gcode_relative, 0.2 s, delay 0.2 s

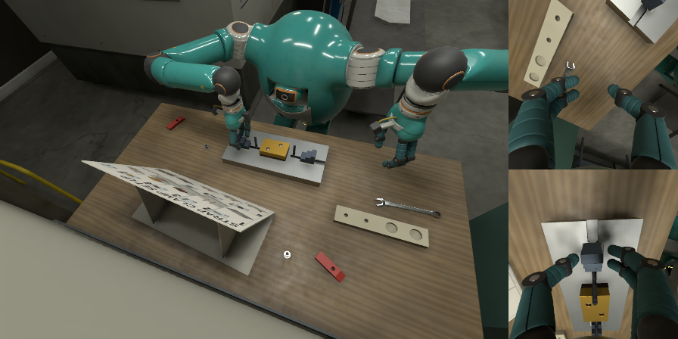R 406 -48 60, -1 1 -100, -98 -20 1, 41, tips 0 -30 146, 12 29 147, -12 29 147. L 342 372 161, 0 0 -100, -74 -67 -1, 42, tips 0 30 145, 12 -29 147, -12 -29 147. Base. Camera 793 299 660, -42 -34 -84, -51 86 -9

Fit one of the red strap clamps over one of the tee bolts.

T1 G91 G1 X-0.5 Y-9.8 Z26.6 A0.0 B0.0 C-4.3 S41.6
T2 G91 G1 X0.0 Y0.0 Z0.0 A0.0 B0.0 C0.0 S42.2
